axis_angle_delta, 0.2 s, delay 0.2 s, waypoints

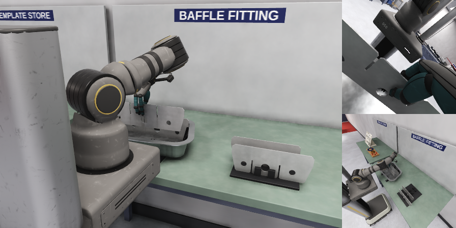R 429 107 137, -12 2 -99, -99 5 12, 0, tips 13 33 104, 21 42 105, 6 44 105. Base. Camera -422 -402 483, 86 39 -34, 41 -91 0

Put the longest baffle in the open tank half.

position: 0.0 -0.2 -0.8; rotation: 0.20 0.98 0.04 0.6; gripper: 0.0; thumb: 0.5 2.6 -1.4; index: -0.5 -1.5 -0.7; middle: -0.3 -1.2 -0.7
base: 0.0 0.1 0.0
